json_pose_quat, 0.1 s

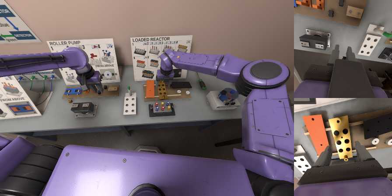R 557 -65 84, 0 0 -100, 17 -98 0, 72. L 425 308 162, 0 0 -100, 15 -99 0, 25. Base. Head 5 59. Camera 118 6 620, 52 5 -85, 9 -100 0
{"right": {"position": [0.557, -0.065, 0.084], "rotation": [0.001, 0.996, 0.087, 0.000], "gripper": 0.072}, "left": {"position": [0.425, 0.308, 0.162], "rotation": [0.001, 0.997, 0.077, -0.001], "gripper": 0.025}, "base": [0.000, 0.000, 0.000], "head": [0.088, 1.023]}

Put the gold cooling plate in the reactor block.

{"right": {"position": [0.557, -0.065, 0.082], "rotation": [0.001, 0.996, 0.087, 0.001]}, "left": {"rotation": [-0.001, 0.997, 0.077, -0.001]}}
